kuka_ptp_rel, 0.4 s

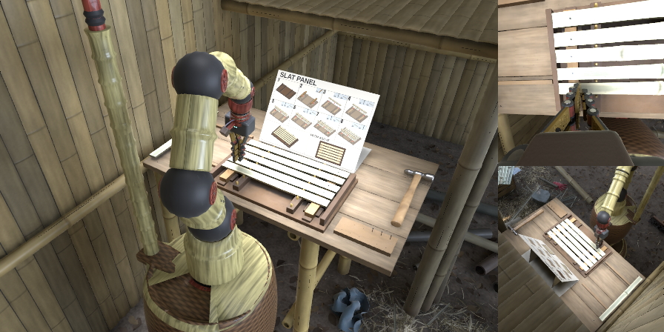R joints -21 -32 59 98 6 48 18, 414 174 888, 9 12 -99, 0 -99 -12, 2. Torso joints 65. Base. Camera -522 -485 1713, 66 44 -61, 54 -84 -2

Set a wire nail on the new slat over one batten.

PTP_REL {A1 -3.07, A2 1.86, A3 0.63, A4 -0.90, A5 -0.94, A6 -1.81, A7 3.52}
GRIP(0.4)
